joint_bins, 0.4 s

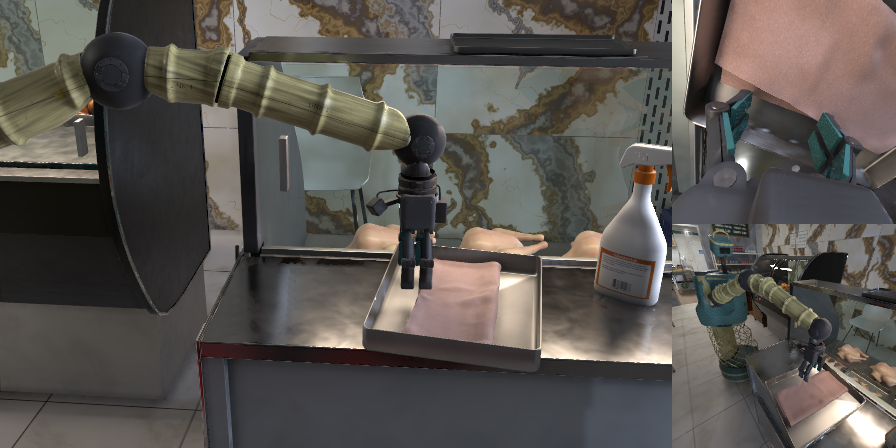R joints 119 29 -22 44 4 -71 5, 847 -776 917, -2 -3 -100, -66 -75 4, 86. Torso joints 530. Camera -3 -1589 1493, 59 71 -39, 77 -64 0

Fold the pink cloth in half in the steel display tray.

126 128 129 131 129 133 128 197 128
